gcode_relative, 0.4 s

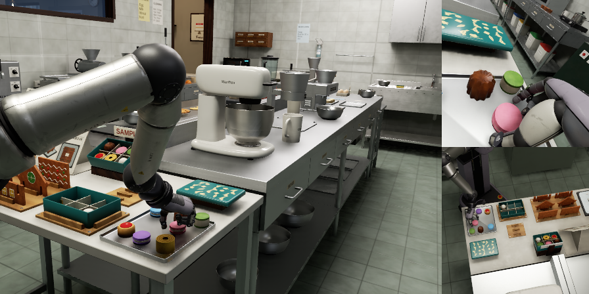R 463 -404 19, 37 10 -92, 27 -96 0, 35, tips 13 6 105, 13 72 105, 5 36 62, -8 34 55. Base. Camera -407 -485 441, 97 -2 -25, -1 -100 4

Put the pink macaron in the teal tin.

G91 G1 X-0.3 Y1.2 Z0.2 A0.0 B0.0 C0.0 S27.7
M100 (thumb) -0.2 4.5 0.0
M100 (index) 0.0 -5.2 0.0
